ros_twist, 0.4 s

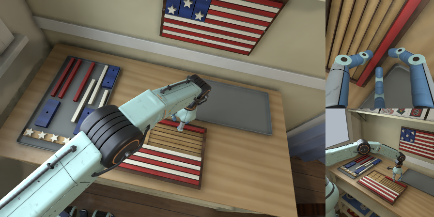R 513 -419 882, -8 3 -100, 99 -7 -8, 39, tips 0 -24 147, 25 13 148, -27 14 148. Base. Camera 160 -308 1647, 47 -3 -88, 14 -99 10

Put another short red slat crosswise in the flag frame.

twist: {linear: {x: 0.031, y: 0.105, z: 0.065}, angular: {x: 0.00, y: 0.00, z: 0.34}}
gripper: {position: 0.032}
thumb: {thumb_x: 0.000, thumb_y: 0.000, thumb_z: 0.000}
index: {index_x: -0.006, index_y: 0.000, index_z: -0.002}
middle: {middle_x: 0.015, middle_y: -0.004, middle_z: -0.004}
cmd_vel: {linear: {x: 0.000, y: 0.000}, angular: {z: 0.000}}
